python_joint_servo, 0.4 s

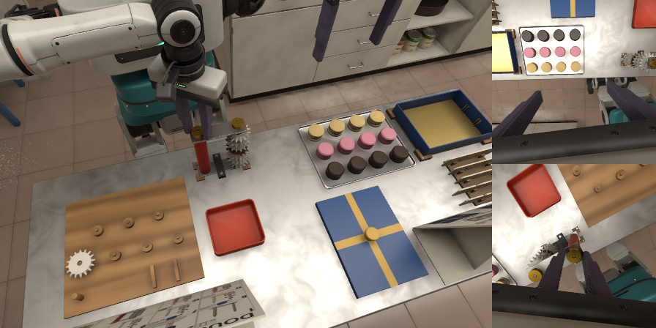R joints 120 13 -91 101 -61 90 -48, 343 10 1056, 0 0 -100, -69 -72 0, 35. L joints -10 127 39 99 132 -105 32, 350 343 1181, 0 0 -100, 0 -100 0, 128. Torso joints 330. Base. Camera 741 -61 1573, -46 22 -86, 40 92 2
right.servo_j([2.086, 0.221, -1.587, 1.768, -1.059, 1.567, -0.832])
right.gripper.move(0.035)
left.servo_j([-0.174, 2.221, 0.689, 1.729, 2.306, -1.841, 0.551])
left.gripper.move(0.128)
torso.move(0.330)
base.move(0.000, 0.000, 0.000)

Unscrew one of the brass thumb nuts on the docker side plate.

right.servo_j([2.227, 0.210, -1.732, 1.774, -0.947, 1.448, 0.037])
left.servo_j([-0.173, 2.221, 0.689, 1.728, 2.306, -1.842, 0.551])
